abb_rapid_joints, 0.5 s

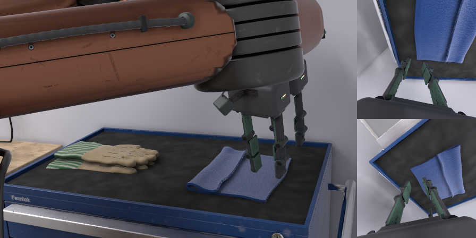R joints 93 32 -80 66 -87 70 -155, 674 41 1032, 23 17 -96, -48 88 4, 40. L joints 100 30 -102 55 97 -70 73, 818 174 1031, 26 17 -95, -48 88 3, 40. Torso joints 441. Camera 219 -660 1345, 35 90 -26, 92 -38 -5
T_ROB_R: MoveAbsJ [93.1,31.8,-80.4,65.7,-87.5,70.1,-155.3], vmax, fine, tool0;
T_ROB_R: g_MoveTo 39.6;
T_ROB_L: MoveAbsJ [100.0,30.2,-102.4,55.2,97.5,-69.9,73.1], vmax, fine, tool0;
T_ROB_L: g_MoveTo 40.0;
Set_torso [440.6];

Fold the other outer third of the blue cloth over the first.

T_ROB_R: MoveAbsJ [91.3,30.4,-81.7,66.1,-89.6,67.8,-152.2], vmax, fine, tool0;
T_ROB_L: MoveAbsJ [97.5,30.8,-102.8,56.9,95.4,-67.0,73.6], vmax, fine, tool0;
